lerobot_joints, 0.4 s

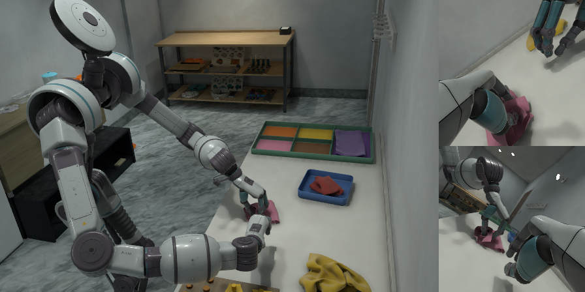R joints 48 44 -43 80 127 -56 -87, 695 -167 68, 12 58 -81, 17 79 59, 12, tips 22 42 153, 30 74 155, 6 74 154. L joints 47 28 -56 109 11 -79 53, 643 10 34, 4 0 -100, -99 11 -4, 0, tips 24 -52 150, 31 -72 154, 6 -71 154. Torso joints 530. Base. Camera 842 -1306 1024, -21 87 -45, 98 20 -7
{"right_j1.pos": 48.1, "right_j2.pos": 43.7, "right_j3.pos": -43.5, "right_j4.pos": 79.7, "right_j5.pos": 127.2, "right_j6.pos": -56.0, "right_j7.pos": -86.7, "right_grip.pos": 10, "right_thumb_x.pos": 21.6, "right_thumb_y.pos": 41.6, "right_thumb_z.pos": 153.1, "right_index_x.pos": 29.9, "right_index_y.pos": 74.2, "right_index_z.pos": 154.7, "right_middle_x.pos": 5.8, "right_middle_y.pos": 74.2, "right_middle_z.pos": 154.4, "left_j1.pos": 47.0, "left_j2.pos": 27.9, "left_j3.pos": -55.8, "left_j4.pos": 109.4, "left_j5.pos": 10.7, "left_j6.pos": -78.9, "left_j7.pos": 53.3, "left_grip.pos": 0, "left_thumb_x.pos": 23.9, "left_thumb_y.pos": -52.4, "left_thumb_z.pos": 149.9, "left_index_x.pos": 31.4, "left_index_y.pos": -72.2, "left_index_z.pos": 154.1, "left_middle_x.pos": 6.1, "left_middle_y.pos": -71.2, "left_middle_z.pos": 154.0, "t1.pos": 530.0, "forward.pos": 0.0, "left.pos": 0.0, "turn_left.pos": 0.0}

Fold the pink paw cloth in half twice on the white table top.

{"right_j1.pos": 48.1, "right_j2.pos": 43.7, "right_j3.pos": -43.5, "right_j4.pos": 79.6, "right_j5.pos": 127.2, "right_j6.pos": -56.1, "right_j7.pos": -86.7, "right_grip.pos": 10, "right_thumb_x.pos": 21.7, "right_thumb_y.pos": 41.3, "right_thumb_z.pos": 153.2, "right_index_x.pos": 29.9, "right_index_y.pos": 73.7, "right_index_z.pos": 154.2, "right_middle_x.pos": 5.8, "right_middle_y.pos": 74.1, "right_middle_z.pos": 154.5, "left_j1.pos": 49.2, "left_j2.pos": 27.2, "left_j3.pos": -54.8, "left_j4.pos": 108.9, "left_j5.pos": 14.2, "left_j6.pos": -81.3, "left_j7.pos": 52.0, "left_grip.pos": 0, "left_thumb_x.pos": 24.5, "left_thumb_y.pos": -73.3, "left_thumb_z.pos": 140.8, "left_index_x.pos": 29.6, "left_index_y.pos": -53.6, "left_index_z.pos": 146.3, "left_middle_x.pos": 6.2, "left_middle_y.pos": -62.5, "left_middle_z.pos": 150.0, "t1.pos": 530.5, "forward.pos": 0.1, "left.pos": -0.1, "turn_left.pos": 0.0}
